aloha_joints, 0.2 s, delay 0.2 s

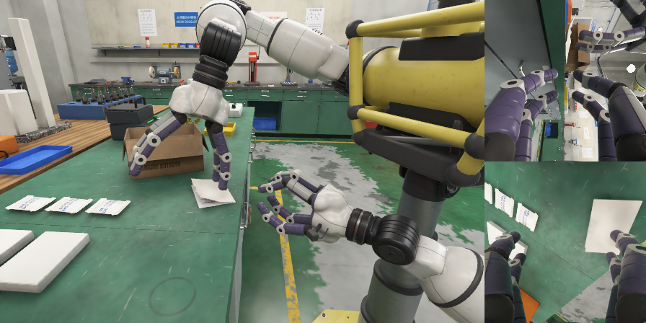R joints -59 145 65 119 -91 67 76, 670 -172 99, 35 4 -94, -93 -11 -35, 202, tips 29 -117 235, 29 117 234, -29 117 234, -29 -116 235. L joints -15 12 -46 134 -163 26 -18, 417 -152 1, 59 -81 0, 0 0 100, 33, tips 29 29 235, 29 -29 234, -29 -30 235, -29 30 235. Torso joints 561. Camera 698 477 376, -27 -89 -36, -96 29 1
[-0.270, 0.213, -0.794, 2.345, -2.842, 0.455, -0.319, 0.16, 0.029, 0.029, 0.235, 0.029, -0.029, 0.234, -0.029, -0.030, 0.235, -0.029, 0.030, 0.235, -1.032, 2.537, 1.132, 2.072, -1.595, 1.162, 1.330, 1.00, 0.029, -0.117, 0.235, 0.029, 0.117, 0.234, -0.029, 0.117, 0.234, -0.029, -0.116, 0.235, 0.561]

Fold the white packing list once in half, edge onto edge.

[-0.270, 0.212, -0.794, 2.346, -2.842, 0.457, -0.319, 0.16, 0.029, 0.029, 0.235, 0.029, -0.029, 0.234, -0.029, -0.029, 0.235, -0.029, 0.030, 0.235, -1.054, 2.515, 1.157, 2.093, -1.620, 1.102, 1.160, 1.00, 0.029, -0.117, 0.235, 0.029, 0.117, 0.234, -0.029, 0.117, 0.234, -0.029, -0.116, 0.235, 0.560]
